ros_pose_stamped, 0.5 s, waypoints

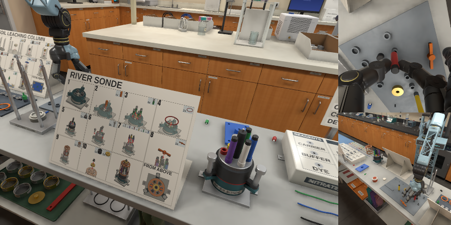R 832 129 95, 0 0 -100, 73 -68 0, 9, tips 0 -17 175, 30 95 176, 0 15 178, -30 95 176. Base. Camera 3 -413 480, 86 6 -51, 11 -99 6
pose: {position: {x: 0.8320, y: 0.1291, z: 0.0955}, orientation: {x: 0.918, y: 0.397, z: 0.000, w: 0.001}}
gripper: {position: 0.0089}
thumb: {thumb_x: 0.0000, thumb_y: -0.0169, thumb_z: 0.1750}
index: {index_x: 0.0303, index_y: 0.0950, index_z: 0.1765}
middle: {middle_x: 0.0000, middle_y: 0.0153, middle_z: 0.1776}
ring: {ring_x: -0.0303, ring_y: 0.0949, ring_z: 0.1763}
base: {forward: 0.0000, left: 0.0000, turn_left: 0.000}

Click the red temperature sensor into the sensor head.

pose: {position: {x: 0.8313, y: 0.1292, z: 0.1754}, orientation: {x: 0.918, y: 0.397, z: 0.000, w: 0.001}}
gripper: {position: 0.0000}
thumb: {thumb_x: 0.0000, thumb_y: 0.0058, thumb_z: 0.1638}
index: {index_x: 0.0303, index_y: 0.0949, index_z: 0.1766}
middle: {middle_x: 0.0000, middle_y: -0.0202, middle_z: 0.1581}
ring: {ring_x: -0.0303, ring_y: 0.0953, ring_z: 0.1760}
